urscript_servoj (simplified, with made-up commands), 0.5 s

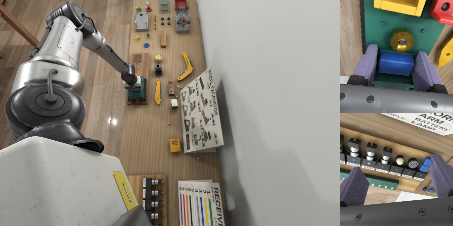R joints -58 2 0 142 0 -86 1, 60 -239 210, -2 -1 -100, 2 -100 1, 94. L joints 53 75 -125 85 78 -19 -94, 237 576 100, 0 0 -100, 89 -45 1, 54. Torso joints 613. Base. Head 61 69. Camera 187 49 936, 18 31 -93, 87 -49 0
right: servoj([-1.0037, 0.0341, -0.0049, 2.4842, 0.0045, -1.4957, 0.0154])
right: rq_move(0)
left: servoj([0.9248, 1.3007, -2.1740, 1.4791, 1.3530, -0.3383, -1.6449])
left: rq_move(109)
set_torso([0.613])
set_base([0.000, 0.000, 0.0000])
set_head([1.0578, 1.2015])

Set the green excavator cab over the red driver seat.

left: servoj([0.9357, 1.3749, -2.0942, 1.5755, 1.2889, -0.4322, -1.6206])
set_head([1.0554, 1.2012])
